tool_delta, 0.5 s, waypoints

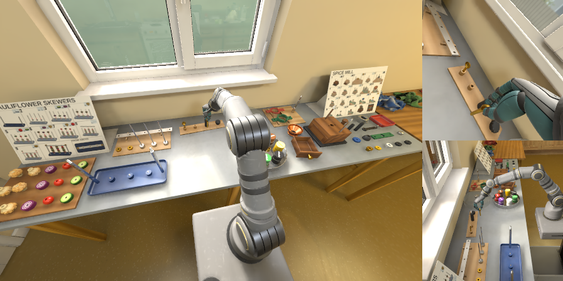R -19 512 607, 0 100 0, -51 0 86, 3, tips 12 31 104, 19 47 106, 4 47 105. Base. Camera 636, 0 75 66, 100 0 0

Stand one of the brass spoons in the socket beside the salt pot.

R418354481500500426497t501508497i499494498m500498499
